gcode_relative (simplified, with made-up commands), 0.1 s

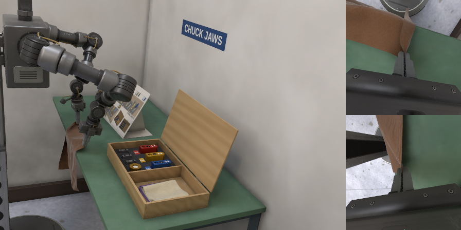R 310 -120 44, -23 17 -96, 97 0 -23, 2. L 326 156 52, 4 -9 -100, -4 100 -9, 2. Base. Camera -55 -1774 880, 43 83 -35, 90 -42 12

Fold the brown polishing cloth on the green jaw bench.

T1 G91 G1 X3.4 Y0.1 Z-1.2 A-0.1 B-0.2 C0.0 S0.0
T2 G91 G1 X2.8 Y0.5 Z-0.4 A0.0 B-0.2 C0.1 S0.0
